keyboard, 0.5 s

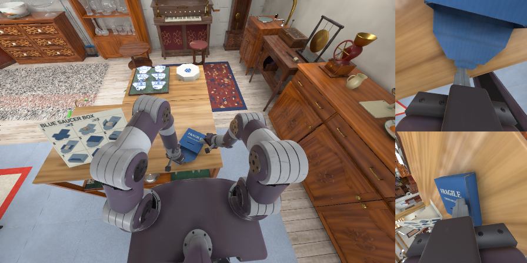R 27 767 435, -61 69 39, 58 73 -36, 0. L -124 788 294, 0 100 -1, 89 0 -46, 0. Base. Camera 815, 0 83 55, 100 0 0

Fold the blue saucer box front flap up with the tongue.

R> f1 L> d1 r3 w3
